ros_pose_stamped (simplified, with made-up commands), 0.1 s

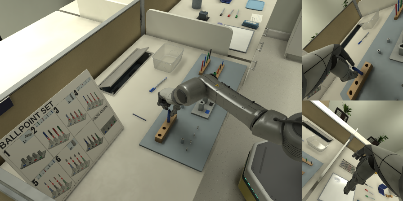R 604 -318 418, 0 0 -100, 100 0 0, 104, tips 9 -10 133, 25 112 135, 7 113 135, -11 113 131. L 664 433 108, 5 -3 -100, -86 50 -6, 11, tips 15 -32 134, 16 -70 135, 7 -47 80, -11 -43 71. Base. Camera 394 1125 865, 33 -65 -69, -89 -46 1
right_pose: {position: {x: 0.6044, y: -0.3180, z: 0.4176}, orientation: {x: -0.707, y: -0.707, z: 0.001, w: 0.001}}
right_gripper: {position: 0.1037}
right_thumb: {thumb_x: 0.0088, thumb_y: -0.0099, thumb_z: 0.1331}
right_index: {index_x: 0.0249, index_y: 0.1122, index_z: 0.1349}
right_middle: {middle_x: 0.0065, middle_y: 0.1127, middle_z: 0.1353}
right_ring: {ring_x: -0.0114, ring_y: 0.1131, ring_z: 0.1314}
left_pose: {position: {x: 0.6642, y: 0.4329, z: 0.1085}, orientation: {x: -0.498, y: 0.866, z: -0.026, w: 0.016}}
left_gripper: {position: 0.0106}
left_thumb: {thumb_x: 0.0155, thumb_y: -0.0316, thumb_z: 0.1339}
left_index: {index_x: 0.0164, index_y: -0.0697, index_z: 0.1354}
left_middle: {middle_x: 0.0068, middle_y: -0.0469, middle_z: 0.0802}
left_ring: {ring_x: -0.0106, ring_y: -0.0432, ring_z: 0.0712}
base: {forward: 0.0000, left: 0.0000, turn_left: 0.000}

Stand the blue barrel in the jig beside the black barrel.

right_pose: {position: {x: 0.6046, y: -0.3178, z: 0.4175}, orientation: {x: -0.707, y: -0.707, z: 0.001, w: 0.001}}
left_pose: {position: {x: 0.6648, y: 0.4336, z: 0.0984}, orientation: {x: -0.498, y: 0.866, z: -0.026, w: 0.017}}
left_gripper: {position: 0.0047}
left_thumb: {thumb_x: 0.0155, thumb_y: -0.0356, thumb_z: 0.1339}
left_index: {index_x: 0.0164, index_y: -0.0648, index_z: 0.1354}
left_middle: {middle_x: 0.0068, middle_y: -0.0471, middle_z: 0.0805}
left_ring: {ring_x: -0.0106, ring_y: -0.0437, ring_z: 0.0706}
